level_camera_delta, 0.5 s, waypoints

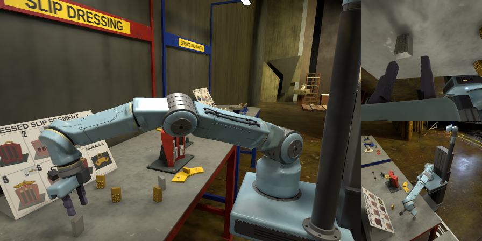R -284 361 563, 23 97 -5, 22 -1 97, 40. Base. Camera 440, 0 22 98, 100 0 0

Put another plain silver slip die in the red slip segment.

R487511485500500499500 B500500500
